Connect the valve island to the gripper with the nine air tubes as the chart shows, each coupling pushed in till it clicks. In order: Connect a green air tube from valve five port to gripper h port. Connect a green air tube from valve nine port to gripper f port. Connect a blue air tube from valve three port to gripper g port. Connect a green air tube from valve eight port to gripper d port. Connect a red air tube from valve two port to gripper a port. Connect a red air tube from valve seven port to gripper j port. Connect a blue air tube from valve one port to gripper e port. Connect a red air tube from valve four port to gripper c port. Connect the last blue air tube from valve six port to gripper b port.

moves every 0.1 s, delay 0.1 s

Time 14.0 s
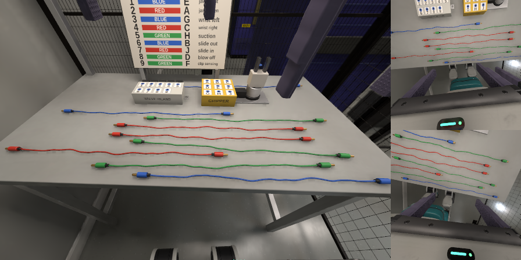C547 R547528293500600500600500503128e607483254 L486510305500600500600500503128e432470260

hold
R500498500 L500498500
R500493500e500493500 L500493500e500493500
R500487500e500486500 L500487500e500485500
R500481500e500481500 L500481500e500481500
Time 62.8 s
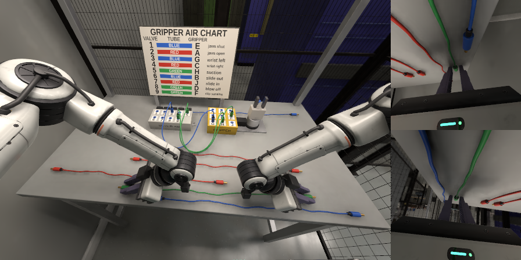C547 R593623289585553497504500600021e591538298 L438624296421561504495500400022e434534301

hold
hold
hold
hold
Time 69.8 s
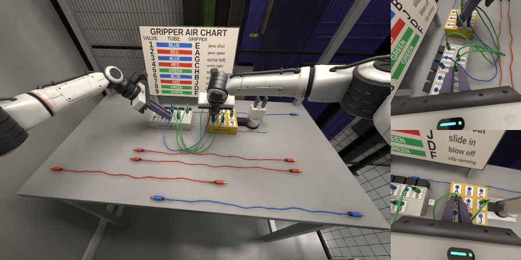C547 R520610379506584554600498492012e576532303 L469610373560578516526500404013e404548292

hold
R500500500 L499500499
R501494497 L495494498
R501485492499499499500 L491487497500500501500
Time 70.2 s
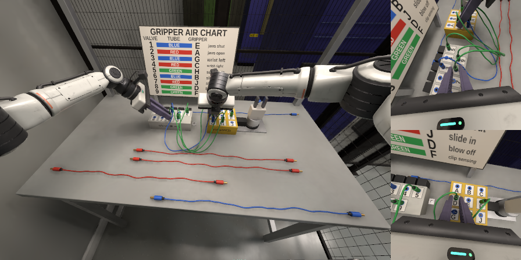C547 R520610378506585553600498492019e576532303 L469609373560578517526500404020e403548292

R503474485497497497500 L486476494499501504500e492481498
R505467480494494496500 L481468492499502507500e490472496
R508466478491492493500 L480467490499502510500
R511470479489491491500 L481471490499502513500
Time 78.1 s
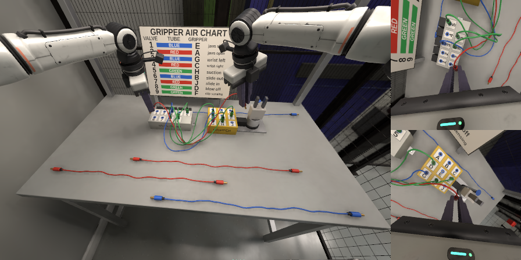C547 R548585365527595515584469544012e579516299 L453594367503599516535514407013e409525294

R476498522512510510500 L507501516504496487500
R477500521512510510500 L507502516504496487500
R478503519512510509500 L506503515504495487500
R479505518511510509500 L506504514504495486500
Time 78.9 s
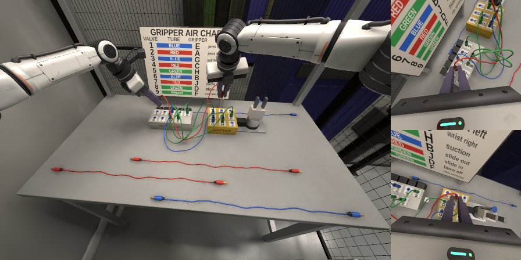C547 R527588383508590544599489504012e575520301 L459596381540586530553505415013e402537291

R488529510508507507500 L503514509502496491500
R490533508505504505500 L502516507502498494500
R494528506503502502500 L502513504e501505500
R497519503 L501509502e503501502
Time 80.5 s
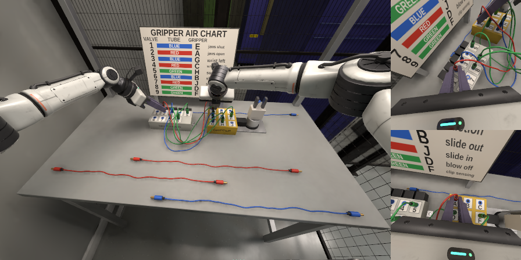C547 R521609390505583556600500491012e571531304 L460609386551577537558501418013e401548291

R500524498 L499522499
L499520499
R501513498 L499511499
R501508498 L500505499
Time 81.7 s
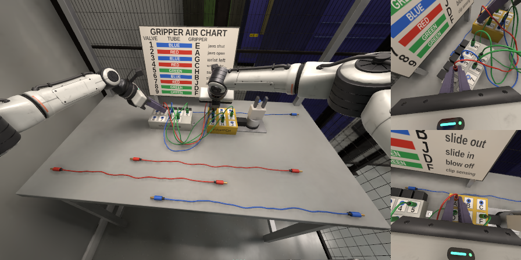C547 R521610389505583555600500492012e571532304 L460610385551578537558501418013e401548290

hold
hold
hold
R501497498 L498497499
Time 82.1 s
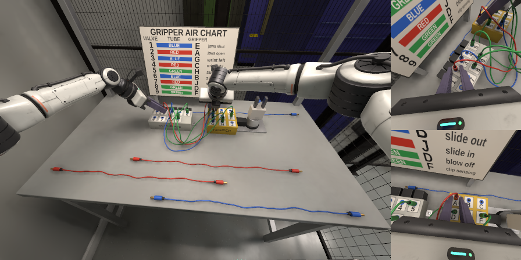C547 R521611389505584555600500492019e571532304 L460610385551578536558500418023e401548290

R501491494499499500500 L495491496499500501500
R502481488498498499500 L490482491499501503500
R503470480496496497500 L485474487499502505500e485478492
R506466475494493494500 L484472483498503508500
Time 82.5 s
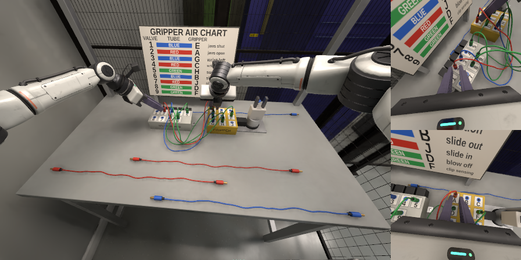C547 R522605385504585553600498494019e573529303 L457604382549580535557501418020e398545289

R509468473491491492500e509474493 L485474482497504511500
R512472473489489491500 L486479482496505513500
R514474473489489490500 L487483482495505513500
R516478472489489490500 L489487481496505514500
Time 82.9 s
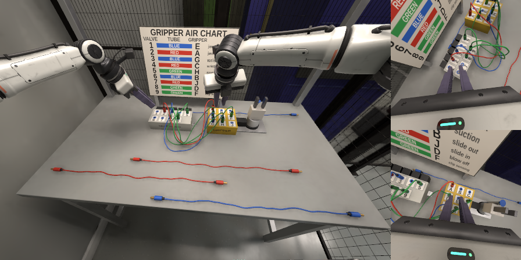C547 R526591373508590542599487510019e579519300 L450594375536589529551507414020e394534287

R518480471489489490500 L490489480496505514500
R520482471488489490500 L490491480496505514500
R521484471488489490500 L491493480496505514500
R523486471489489490505e509487491 L492497480496505514505
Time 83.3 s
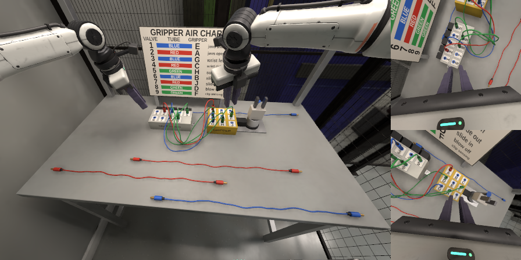C547 R534582360516594529592476530019e583512297 L446589366519596522542512410020e395527286

R524489470489489490500e509488491 L494499480496505514500
R525491470489489490500e510491492 L494500479496505514500
R526493470488489490500 L494502479496505514500
R527495470488489490500 L495504480496504513500e508489502
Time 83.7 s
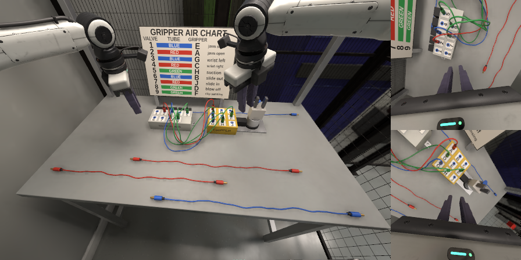C547 R543578349524595519583470547024e588507293 L443588358502599516534515407020e397522287

R528498471489489490500 L495506480496504513500
R528499472489489490500 L496507480496505514500
R528501473489489490500 L497508480496505514500
R528504474489489490500 L497509481496505514500
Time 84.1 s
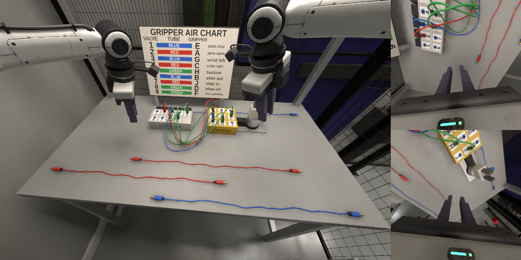C547 R557576334538592507566468568024e594506289 L441591348479597511522516404025e400518288

R527506475489490490500e508499495 L497511481496505514500
R527508476489490490500 L498512481495505513500
R526510477489489490500 L499513482496504513500
R525512479489489490500 L499513483496504514500
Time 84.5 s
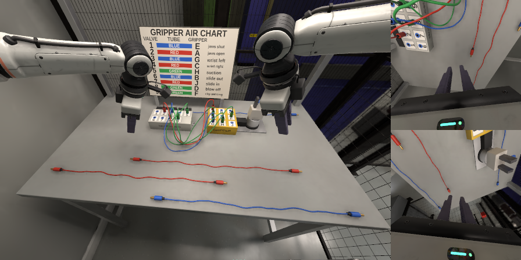C547 R569579323551586500549472583024e599506287 L439596339460592507512513402025e406518291

R524514481489489490500 L499513484496505514500
R523516482489489491500 L499514485496505514500
R522518484489489491500 L500515486496505513500
R521521487489489490500 L500514487496505513500e526507509
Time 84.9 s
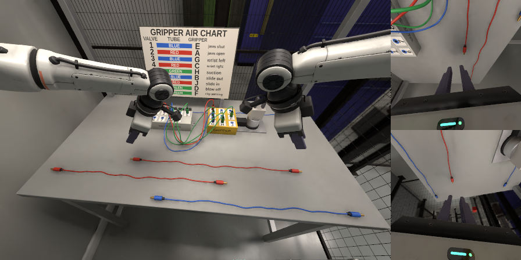C547 R579585316561579497532479593024e602510286 L439601333444583506503510401025e415520295

R519523490489489490500e494509508 L500514488496505514500
R517526492490489491500 L501515489497504513500
R515530494490490492500 L500515490497504512500
R513535498492492493500 L500515492497504510500
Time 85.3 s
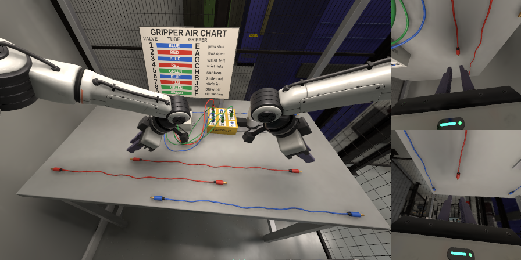C547 R588597310574567496511494599024e600515289 L439608327427568507494503400025e426524299

R511539502495495495500 L500515494498502507500
R508535504498497498500 L500513496499501504500
R505526504 L500509498
R502515503 L500505498
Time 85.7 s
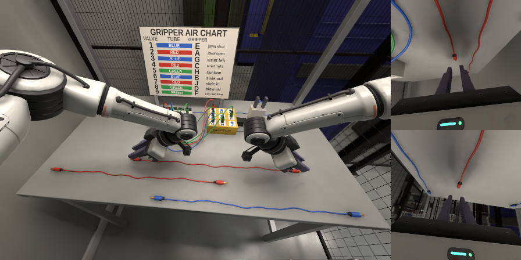C547 R593612311579561497504500600024e596525294 L439614325421561507490500400025e433531300

R500506501500500500500
L500500500
hold
hold
R501505501500501501497 L501505500500499500497
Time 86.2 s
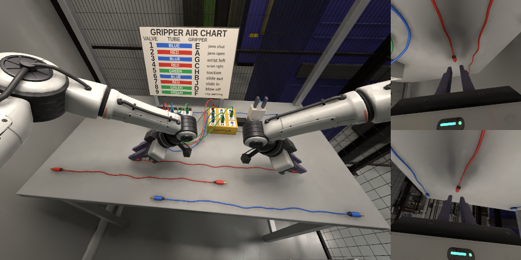C547 R593615312579561497504500600024e596527295 L439615325421561508490500400025e433531300

R501511502500503501500 L501511500
R500516502500503500500e495509504 L501516500500499499500
R500518501e492508505 L500518500
R500514500501501500500 L500515500
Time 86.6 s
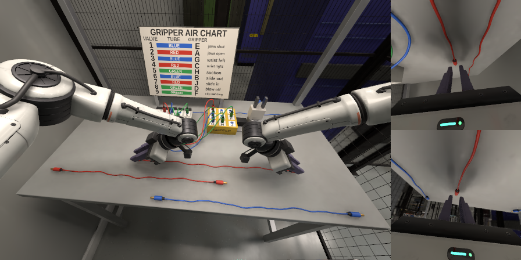C547 R593619312578562494507500600021e594530296 L440619325421562506492500400022e434535301

R500509500 L500509500
R500504500 L501504500
hold
hold
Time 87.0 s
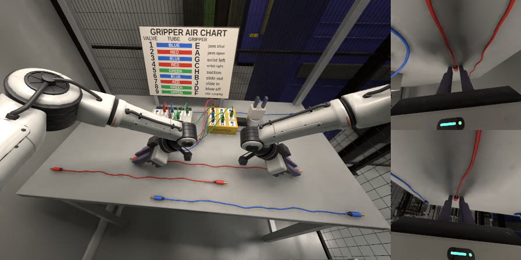C547 R593623312578562494508500600021e593532297 L440623325422562506492500400022e435537301

R500500500500500500478 L500501500500500500479
hold
hold
hold
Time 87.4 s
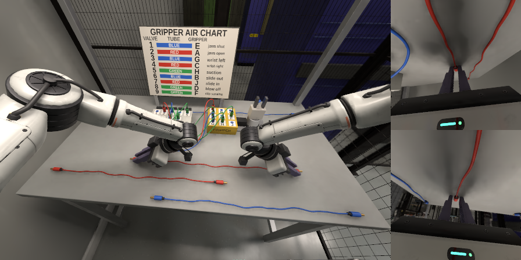C547 R593623312578562494508499600021e593532297 L440623325421562506492500400013e435538301

hold
hold
hold
hold
hold
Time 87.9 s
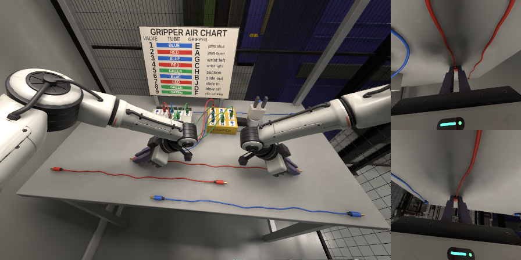C547 R593623312578562494508499600012e593532297 L440623325421562506492500400013e435538301

hold
R499494501500500501500 L500494501500500498500
R497487503501501503500 L501487503500500496500
R494479505503503507500 L502478505501499493500
R492474508505504511500 L503474507501497489500e477473495
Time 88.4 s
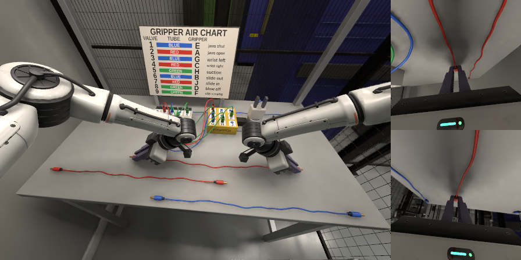C547 R592620313576565494509498600012e595530296 L440620325424565507492501400013e433535301

R490474511506505514500 L504474510501497485500e473473493
R487477513507506515500 L504477512501497483500
R485479516507506516500 L505479515501497483500
R483481518507506516500 L506481517501497483500
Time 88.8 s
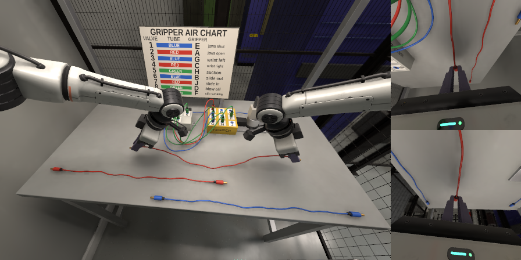C547 R587609318560580496518492598012e604521289 L442609330441581505497504400013e421524298

R482483520507506516500 L508483518502497483500
R480484522507506516500 L508484520502497483500
R478485523508506516500 L508485521502497483500
R477486524508506516500 L509486522502497482500
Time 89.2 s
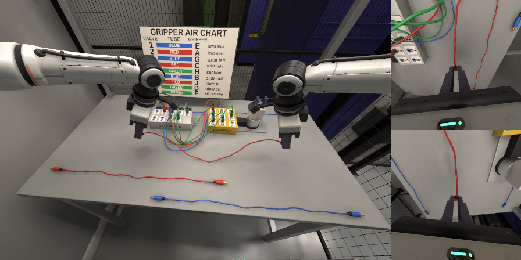C547 R579601327538593501530487595012e610519283 L445601339464593505503506400013e411521294

R476488525507506516500e503496496 L509488523502497482500
R475490525507506516500e503499497 L509490523502497483500
R475491526508506516500e504503497 L509492524502497483500
R476493525508506517500 L509492524502497482500
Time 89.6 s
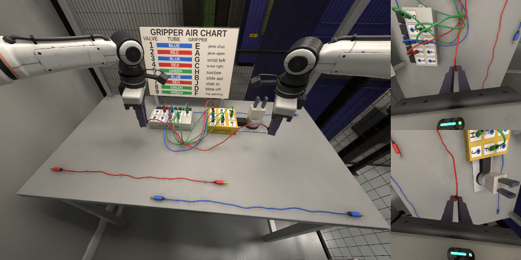C547 R568596338514599509542486590012e612518281 L449596349490599506510507401013e404522291

R476495525508506517500 L510494523502497482500e493507498
R476497525507506516500 L509496523502497483500
R477498524508506516500 L509499522502497483500
R478500523508506516500 L509501521502497482500
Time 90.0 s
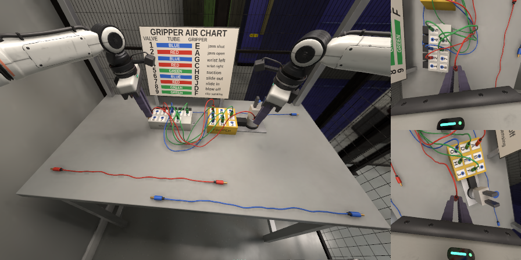C547 R557594350491598520554488583012e613521281 L453593359516598508516506401013e402526290

R479502521508506517500 L508502520502497482500
R481505520508506517500 L507504519502497483500
R483507518508506517500 L507507517502497483500
R484509516507506516500 L506509515502496483500
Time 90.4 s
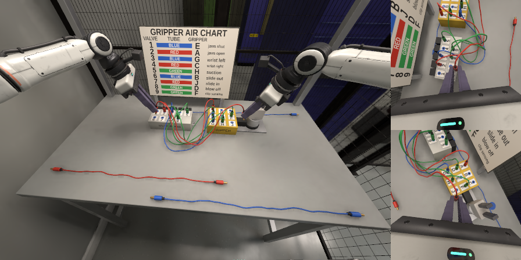C547 R549595358472591531563492578012e616527280 L457594367539592512521504402013e400534290

R485514514506505514500e505512496 L505514513502497484500
R488518512506504511500 L504518511501498487500
R492518509504503507500 L503518508501498492500
R495515505502501504500 L503514505501499497500
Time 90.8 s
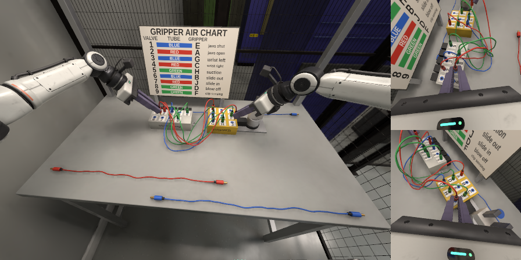C547 R542601365456579543570500572012e618533278 L459601373559579515526500403013e400544290

L501507502
R500502500
L499500500
hold
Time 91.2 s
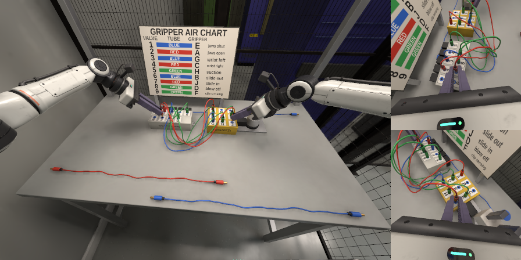C547 R541604366455577544570500571012e617535279 L459604374560578516526500404013e400547290

hold
R501503500 L500503500e501498501
R502505500 L500506501
R501508500 L500507501
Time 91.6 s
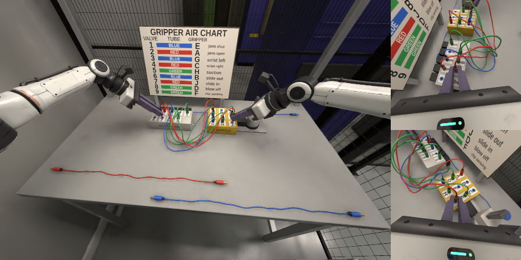C547 R542605366455578544570500571012e617536279 L459605374560578516526500404013e401547290

R501510500 L500509500
R500512500 L499512500
R501516499 L499517500
R501520499 L499522500
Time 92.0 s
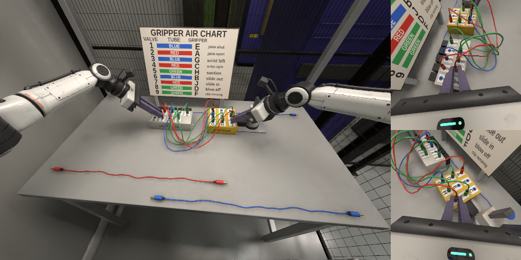C547 R542609367454577545570500571012e617537280 L459608375561577517526500404013e401549291

R502521498 L498522500
R502522499 L498522500
R502518499 L498517500
R502512499 L499512500
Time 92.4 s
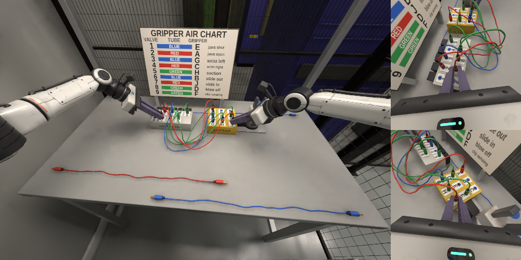C547 R542611367453575546570500571012e618539280 L459610376562576518526501404013e402551291

R501506499 L499506500
R501502499 L499502500
R501500499 L499500500
R501499500 L500499500
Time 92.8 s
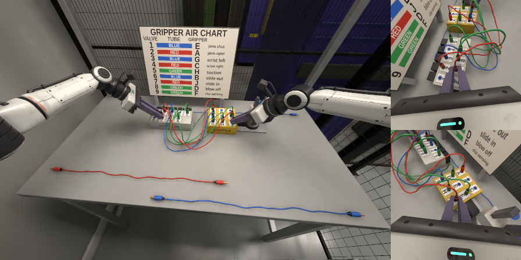C547 R542610366454577545570500571012e617539279 L459610374561577517526500403013e401550290

hold
hold
R501499499500500499510 L499499500500500500510
R501499499500500500507 L499499500500500500507
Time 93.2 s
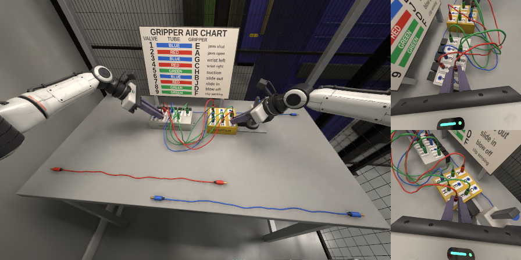C547 R542610366454577544570501571012e617538279 L459610374560578516526500404013e402550290

hold
hold
R501497498 L499498499
R504493494499500499500 L496493498
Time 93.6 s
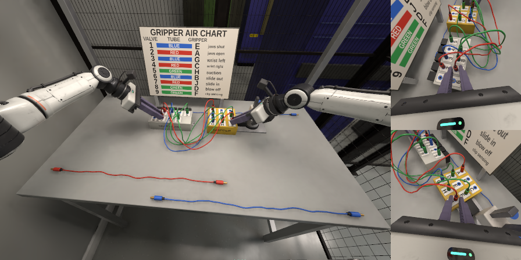C547 R542610366454577544570501571019e617538279 L459610374560578517526500404020e401550290

R509484486499499498500 L491483495500500502500e490486497
R515475478499498495500 L485474491500501505500
R520472474497497492500 L484469486499502508500
R523473473495495489500e509482485 L485470482498502512500
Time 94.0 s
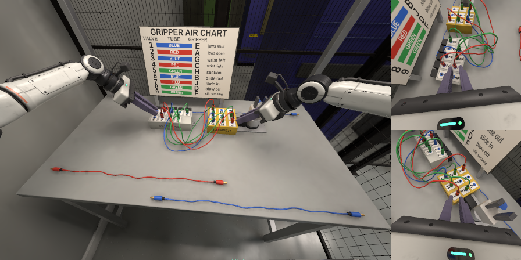C547 R547601359458580542569498573019e621535274 L454601371556581516525501403020e397544289

R526477473494493486500e507482487 L488473479498502515500
R528481474494493484500e504485491 L491476476498503515500
R529485474494493484500e503487492 L493479474498503516500
R530489475493493484500 L496483472498503516500
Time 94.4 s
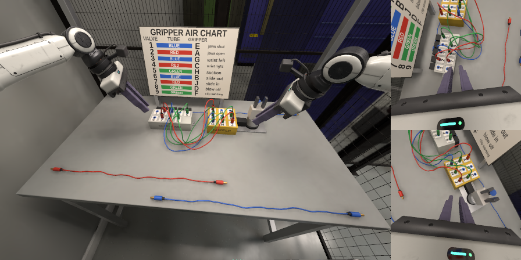C547 R559592347473591533560490579019e625528268 L449589362538592512522504402020e392533285

R531493475493493484505 L499486470498503516505
R531495475494493484500 L501488468498503516500
R532498474494493484500 L503491467498503516500
R533500473493493484500 L505494466497503516500e508481501
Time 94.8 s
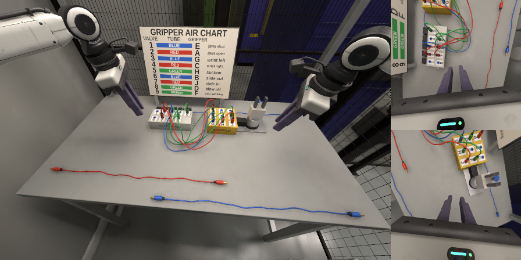C547 R571588337490597524550485585024e627525264 L449583350517598510517507402020e392524283

R533503473493493484500 L507497465497503516500e511480502
R532505472494493484500 L508499464498503516500
R532508470494494484500 L509502464498503516500
R531509469494494484500 L510504464497503516500
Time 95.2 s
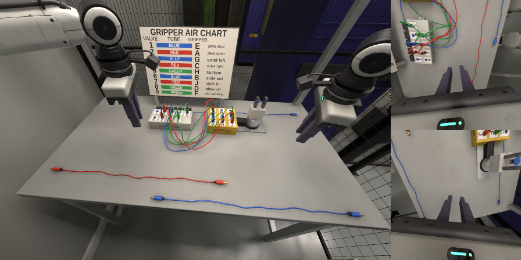C547 R587590323514598514535482592024e629525260 L452582332490599507510508401025e396516284

R530511467494493484500 L510506464497503516500
R529512466494493484500 L511508464498503516500
R528513466493494484500 L511511465498503516500e534492513
R526514466493494484500 L512513467498503516500e540492513
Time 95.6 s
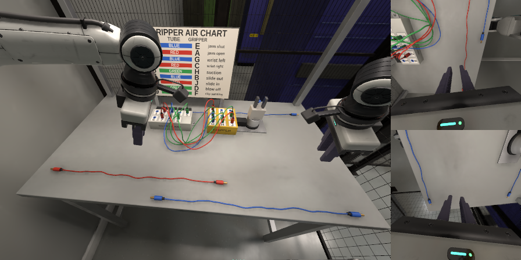C547 R600595309536593508521483596024e632528254 L457585316466594506503507400025e407512289

R525516466494493484500 L512514468498503516500e546488510
R524516466494493484500 L512516469498502515500e551490508
R522515467494494485500 L511519471498502515500e555493506
R519516469494494485500 L510520474498503516500e557502505
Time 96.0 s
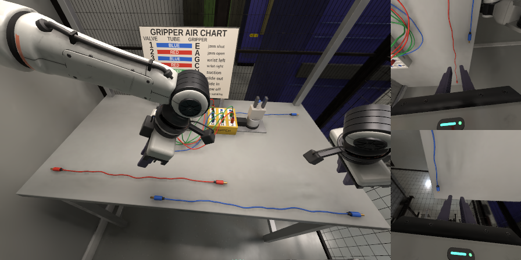C547 R611601294557582505507489599024e634533249 L462592302444583505498505400025e427507294

R517517472494494485500 L510522477498503515500e554515505
R516516474494493485500 L510525479498502515500
R513516478495494487500 L508529482498502513500
R511518481496496490500 L507533484499502509500e532537503
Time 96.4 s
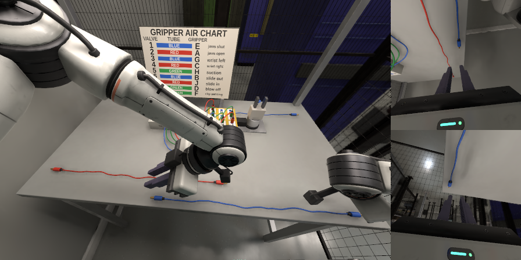C547 R619609281573568506495497600024e634536249 L466602292426567506493502400025e452513296

R508515486498498494500 L505531489499501505500
R504511492 L503524494
R502507496499500500500 L501515497500500500500
hold
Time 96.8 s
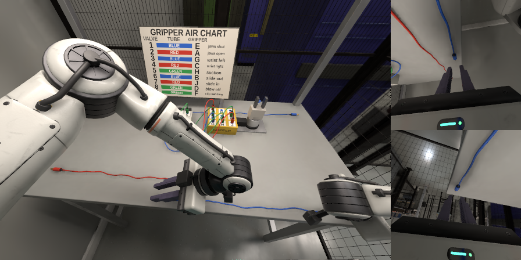C547 R622615276578562506492500600024e633539252 L468614288421561506492500400025e462526296

R500500500500500500500
L500500500
hold
R500502500500502500497 L501501500500500500497
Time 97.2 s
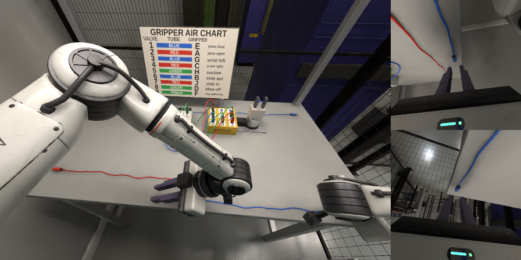C547 R622615276578562506492500600024e633539252 L468615288422562506492500400025e463527297

R500505500500506500500 L501504500
R500508500500508500500 L500508500
R500510501500510500500 L500510499
R499512501500509500500 L501512499
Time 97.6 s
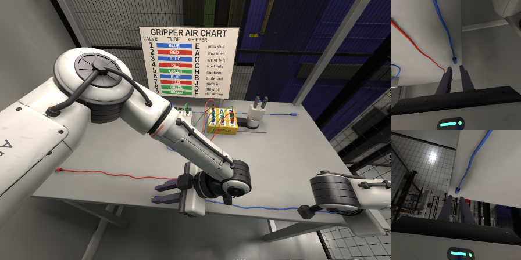C547 R622617276579561499502500600021e632540256 L468617288421562506492500400022e463529296

R499515500 L501514500e499520502
R500514500 L500514500e495521503
R500509500 L500510500
R500505500 L500505500
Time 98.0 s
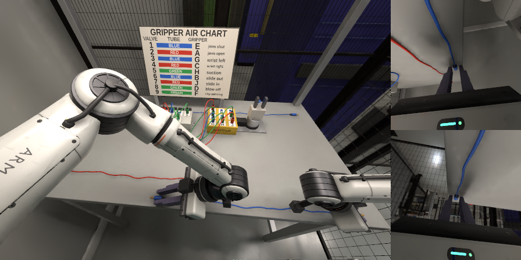C547 R622623276579561494508500600021e629541261 L468623288421562506492500400022e463536297

L500502500
hold
R500501500500500501479 L500501500500500500479
hold
hold
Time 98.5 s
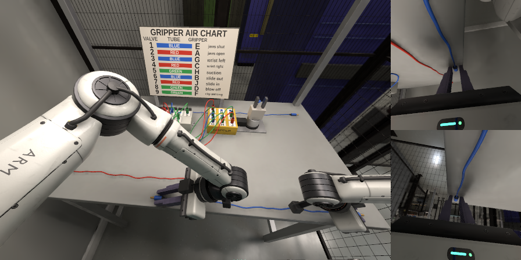C547 R622624276579561494508500600021e629542262 L468624288421561506492500400022e463537297

hold
hold
hold
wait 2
R499497502500501501500 L499495502500499499500
